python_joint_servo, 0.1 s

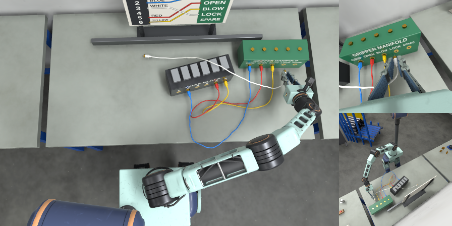R joints 74 64 14 68 -125 -41 -108, 495 -581 92, 77 -4 -64, -5 -100 -1, 14. Torso joints 425. Base. Camera 77 -34 1352, 20 -1 -98, -3 -100 0
arm.servo_j([1.294, 1.111, 0.248, 1.186, -2.180, -0.716, -1.878])
arm.gripper.move(0.014)
torso.move(0.425)
base.move(0.000, 0.000, 0.000)

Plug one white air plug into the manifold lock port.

arm.servo_j([1.266, 1.183, 0.231, 1.082, -2.199, -0.742, -1.873])
arm.gripper.move(0.000)
